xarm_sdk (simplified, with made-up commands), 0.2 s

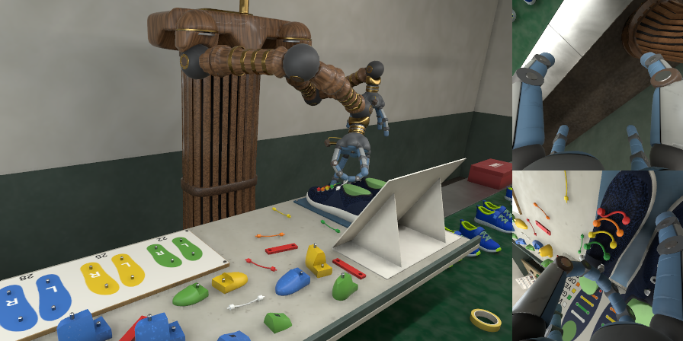R 555 111 127, 27 -47 -84, 56 79 -27, 0, tips 0 -8 162, 131 0 169, 0 8 163, -131 0 169. L 267 605 220, 0 0 -100, 0 -100 0, 195, tips 0 110 179, 110 0 179, 0 -110 179, -110 0 179. Base. Camera 1336 -947 557, -74 60 -31, 62 79 4
right.set_servo_cartesian([555.3, 110.6, 127.0, -162.5, 28.2, 153.3])
right.set_gripper_position(0)
right.move_thumb(0.0, -7.6, 162.5)
right.move_index(130.7, -0.4, 169.1)
right.move_middle(0.4, 8.3, 162.9)
right.move_ring(-131.0, 0.1, 169.0)
left.set_servo_cartesian([266.5, 605.3, 219.6, 179.9, 0.1, 0.0])
left.set_gripper_position(850)
left.move_thumb(0.0, 109.8, 178.8)
left.move_index(109.8, 0.0, 178.8)
left.move_middle(0.0, -109.8, 178.8)
left.move_ring(-109.8, 0.0, 178.8)
base.move(0.0, 0.0, 0.0)

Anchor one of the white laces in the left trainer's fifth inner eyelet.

right.set_servo_cartesian([555.5, 108.3, 120.2, -162.5, 28.2, 153.3])
right.move_thumb(0.0, -5.5, 161.2)
right.move_index(131.0, -0.4, 168.9)
right.move_middle(0.1, 4.4, 160.5)
left.set_servo_cartesian([266.8, 605.1, 219.6, 179.9, 0.2, 0.0])
base.move(0.2, 0.1, 0.0)
